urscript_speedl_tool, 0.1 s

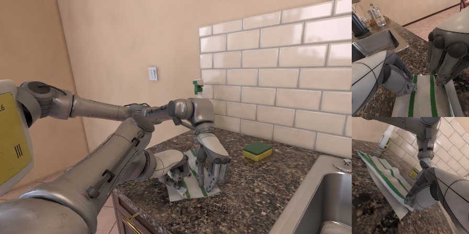R -14 336 488, 28 93 25, 70 -37 62, 0, tips 17 42 134, 18 54 134, 7 49 68, -11 46 60. L 60 355 497, -27 94 -20, -59 0 81, 4, tips 16 -35 134, 17 -65 135, 7 -47 80, -11 -44 71. Camera 1284, -2 28 96, 100 7 0

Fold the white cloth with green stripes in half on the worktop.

speedl(in_tool([0.000, 0.000, 0.000, 0.00, 0.00, 0.00]), a=5) # right
rq_move(255) # right
set_thumb([0.000, 0.000, 0.000]) # right
set_index([0.000, 0.000, 0.000]) # right
set_middle([0.000, 0.000, 0.000]) # right
set_ring([0.000, 0.000, 0.000]) # right
speedl(in_tool([0.001, 0.001, 0.013, 0.00, 0.00, 0.00]), a=5) # left
rq_move(243) # left
set_thumb([0.000, 0.000, 0.000]) # left
set_index([0.000, 0.000, 0.000]) # left
set_middle([0.000, 0.000, 0.000]) # left
set_ring([0.000, 0.000, 0.000]) # left
